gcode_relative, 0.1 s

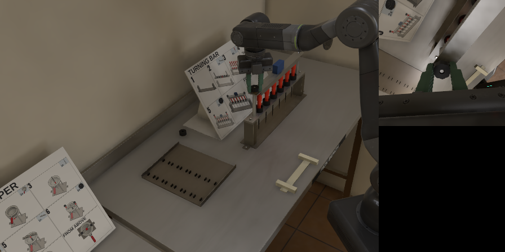R 511 259 232, 0 0 -100, -16 -99 0, 27. Base. Camera -615 655 962, 80 -11 -59, -20 -98 -9

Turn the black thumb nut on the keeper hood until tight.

G91 G1 X0.0 Y0.0 Z0.0 A0.0 B0.0 C-11.2 S17.0
